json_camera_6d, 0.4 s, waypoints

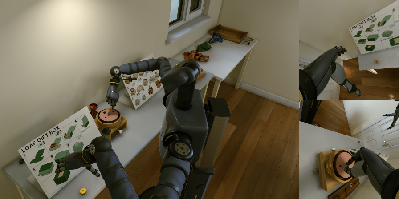R -239 41 1527, -30 78 55, 18 61 -77, 0, tips 16 36 124, 16 55 126, 6 44 66, -10 42 59, -21 40 53. L -276 285 939, -7 79 61, 97 19 -14, 96, tips 15 28 114, 21 -121 114, 4 -122 115, -13 -122 112, -29 -118 91. Base. Camera 1954, 7 -79 -61
{"right": {"position": [-0.239, 0.041, 1.527], "rotation": [0.935, 0.132, 0.328, 0.184, 0.611, -0.770], "gripper": 0.000, "thumb": [0.016, 0.036, 0.124], "index": [0.016, 0.055, 0.126], "middle": [0.006, 0.044, 0.066], "ring": [-0.010, 0.042, 0.059], "little": [-0.021, 0.040, 0.053]}, "left": {"position": [-0.276, 0.285, 0.939], "rotation": [0.227, -0.583, 0.780, 0.971, 0.193, -0.139], "gripper": 0.096, "thumb": [0.015, 0.028, 0.114], "index": [0.021, -0.121, 0.114], "middle": [0.004, -0.122, 0.115], "ring": [-0.013, -0.122, 0.112], "little": [-0.029, -0.118, 0.091]}, "base": [0.000, 0.000, 0.000]}

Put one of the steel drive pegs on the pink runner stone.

{"right": {"position": [-0.239, 0.051, 1.532], "rotation": [0.943, 0.110, 0.313, 0.200, 0.565, -0.800], "gripper": 0.000, "thumb": [0.016, 0.041, 0.123], "index": [0.017, 0.050, 0.124], "middle": [0.006, 0.044, 0.066], "ring": [-0.010, 0.042, 0.059], "little": [-0.021, 0.041, 0.052]}, "left": {"position": [-0.276, 0.285, 0.939], "rotation": [0.223, -0.579, 0.784, 0.972, 0.189, -0.137], "gripper": 0.096, "thumb": [0.015, 0.027, 0.114], "index": [0.021, -0.122, 0.114], "middle": [0.004, -0.122, 0.115], "ring": [-0.013, -0.122, 0.112], "little": [-0.029, -0.118, 0.092]}, "base": [0.000, 0.000, 0.001]}
